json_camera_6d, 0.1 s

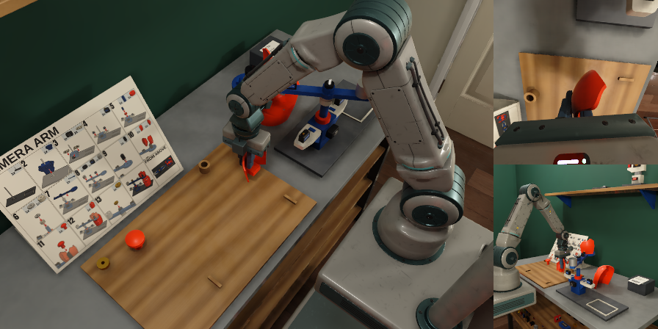R -1 -7 1100, 0 63 78, 88 37 -31, 11. Base. Camera 946, 0 -63 -78
{"arm": {"position": [-0.001, -0.007, 1.100], "rotation": [0.482, -0.683, 0.548, 0.876, 0.372, -0.306], "gripper": 0.011}, "base": [0.000, 0.000, 0.000]}

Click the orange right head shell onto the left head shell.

{"arm": {"position": [0.000, -0.010, 1.096], "rotation": [0.482, -0.683, 0.549, 0.876, 0.373, -0.305], "gripper": 0.000}, "base": [0.000, 0.000, 0.000]}
